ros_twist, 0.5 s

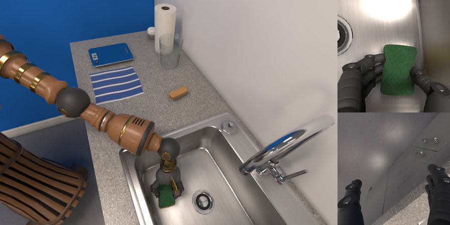R 699 -237 947, 0 0 -100, 0 100 0, 126, tips 0 -75 145, 23 74 147, 0 74 147, -23 74 147. L 751 168 769, 16 -34 -93, -82 -56 6, 46, tips 0 38 145, 23 -26 147, 0 -26 147, -23 -26 146. Camera 767 9 1507, -17 58 -80, 93 35 6

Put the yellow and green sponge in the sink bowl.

right_twist: {linear: {x: 0.005, y: 0.005, z: 0.001}, angular: {x: 0.00, y: 0.00, z: 0.00}}
right_gripper: {position: 0.126}
right_thumb: {thumb_x: 0.000, thumb_y: 0.000, thumb_z: 0.000}
right_index: {index_x: 0.000, index_y: 0.000, index_z: 0.000}
right_middle: {middle_x: 0.000, middle_y: 0.000, middle_z: 0.000}
right_ring: {ring_x: 0.000, ring_y: 0.000, ring_z: 0.000}
left_twist: {linear: {x: 0.002, y: 0.005, z: 0.000}, angular: {x: 0.00, y: 0.00, z: 0.00}}
left_gripper: {position: 0.031}
left_thumb: {thumb_x: 0.000, thumb_y: 0.000, thumb_z: 0.000}
left_index: {index_x: 0.000, index_y: 0.000, index_z: 0.000}
left_middle: {middle_x: 0.000, middle_y: 0.000, middle_z: 0.000}
left_ring: {ring_x: 0.000, ring_y: 0.000, ring_z: 0.000}
